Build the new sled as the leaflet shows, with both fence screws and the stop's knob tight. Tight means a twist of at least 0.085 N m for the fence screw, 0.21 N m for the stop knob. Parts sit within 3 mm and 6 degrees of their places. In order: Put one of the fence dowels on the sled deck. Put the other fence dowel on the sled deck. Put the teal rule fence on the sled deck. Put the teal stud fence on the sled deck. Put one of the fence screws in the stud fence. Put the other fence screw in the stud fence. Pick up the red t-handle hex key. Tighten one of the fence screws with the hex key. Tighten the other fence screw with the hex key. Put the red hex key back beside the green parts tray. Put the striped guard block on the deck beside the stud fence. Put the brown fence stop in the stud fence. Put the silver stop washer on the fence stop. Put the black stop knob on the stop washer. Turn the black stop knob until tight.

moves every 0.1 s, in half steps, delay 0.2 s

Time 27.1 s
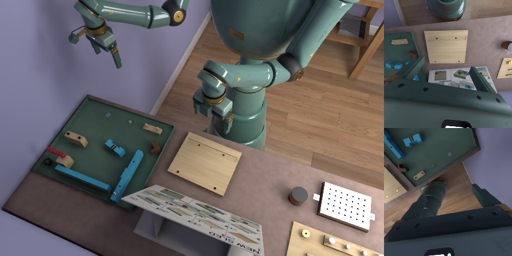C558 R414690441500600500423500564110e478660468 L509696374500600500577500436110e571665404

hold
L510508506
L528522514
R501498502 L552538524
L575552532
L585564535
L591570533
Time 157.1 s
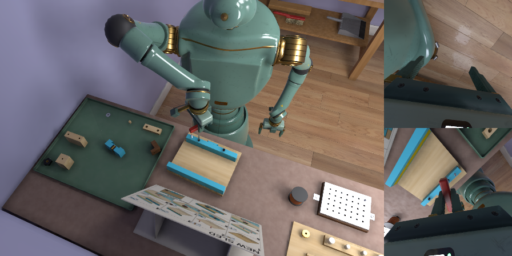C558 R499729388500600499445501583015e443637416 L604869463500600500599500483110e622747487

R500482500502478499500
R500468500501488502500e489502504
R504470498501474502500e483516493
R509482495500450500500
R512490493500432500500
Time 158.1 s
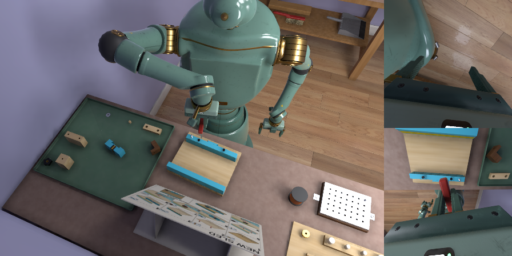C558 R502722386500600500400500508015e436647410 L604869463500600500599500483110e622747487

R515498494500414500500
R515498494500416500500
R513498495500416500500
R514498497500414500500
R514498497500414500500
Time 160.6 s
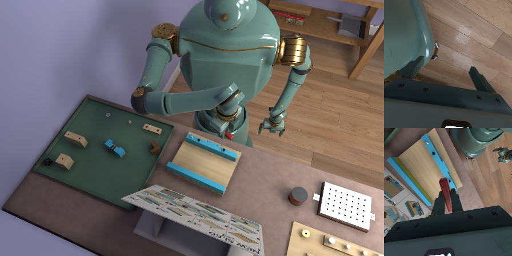C558 R521722377499600500561500579015e454688391 L605869463500600500599500483110e622747487

R507508496500462500500
R503506501500482500500
R501500502
R500498500
R500498500500500500500
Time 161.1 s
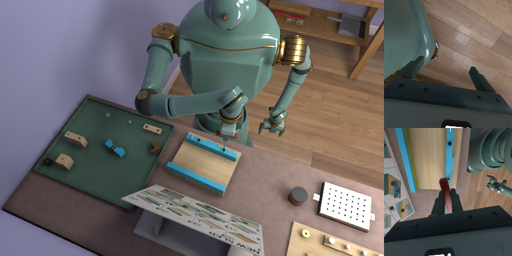C558 R523724376499600500518500598015e456690390 L604869463500600500599500483110e622747487

R500500500
R499508503
R500516504
R500516504
R501514502500508500500
R500510500500548500500
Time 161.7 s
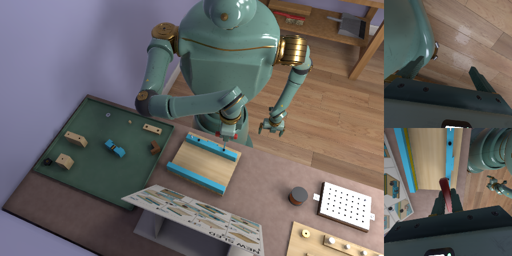C558 R523726376499600500517500598015e456692390 L604869463500600500599500483110e622747487

R499508498500592500500
R499508498500612500500
R500508500500616500500e490462503
R498508501500616500500
R498506501500608500500
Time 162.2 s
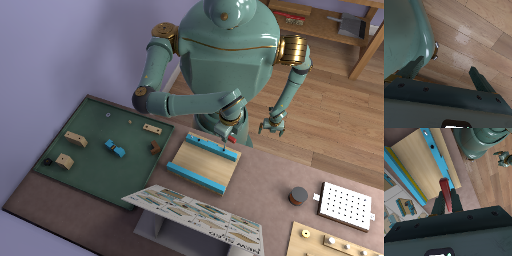C558 R524727376500600500568500573015e454686391 L604869463500600500599500483110e622747487

R498506501503568501500
R498506501503524501500
hold
hold
R499502503
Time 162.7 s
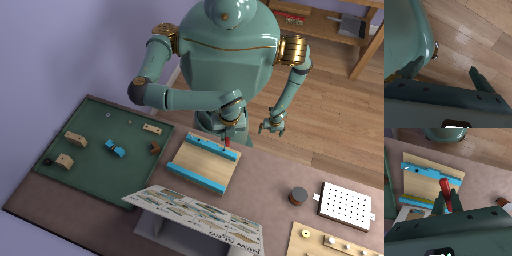C558 R524727376500600500600500508015e453677392 L604869463500600500599500483110e622747487

R501498502
hold
hold
hold
R498496501
R496496500
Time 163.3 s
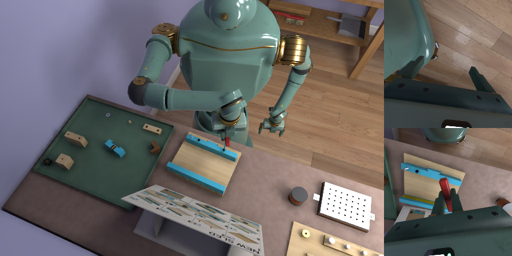C558 R524727376500600501600500507015e453677392 L604869463500600500599500483110e622747487

R496500500
R498506501500504500500
R500506500500524500500
R499506498500546500500
R501506497500556500500
